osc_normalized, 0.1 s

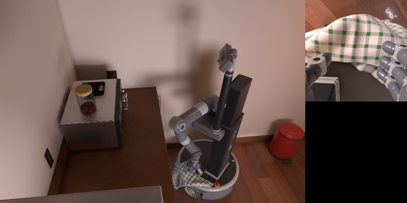R 25 249 357, 0 -1 -100, 100 0 0, 92, tips 0 -60 176, 30 56 178, 0 55 178, -30 56 178. Camera -479 1373 2166, 50 -58 -64, -77 -64 -1

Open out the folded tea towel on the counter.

[-0.005, -0.016, -0.045, 0.000, 0.000, 0.000, -0.14, 0.000, 0.006, 0.000, 0.000, 0.000, 0.000, 0.000, 0.000, 0.000, 0.000, 0.000, 0.000]
